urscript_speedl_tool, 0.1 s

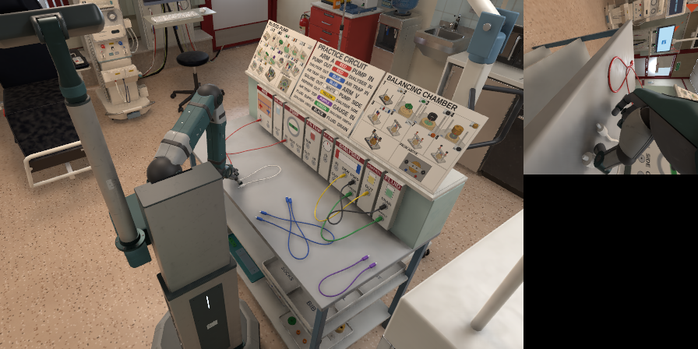R -112 1117 1313, 63 76 20, -30 0 95, 39, tips 15 9 115, 15 84 116, 6 43 74. Base. Camera 1978, 0 64 77, 100 0 0

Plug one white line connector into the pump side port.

speedl(in_tool([-0.004, -0.061, -0.001, 0.03, 0.00, 0.04]), a=5)
rq_move(150)
set_thumb([0.000, 0.000, 0.000])
set_index([0.000, 0.000, 0.000])
set_middle([0.000, 0.000, 0.000])
set_base([0.000, 0.000, 0.00])
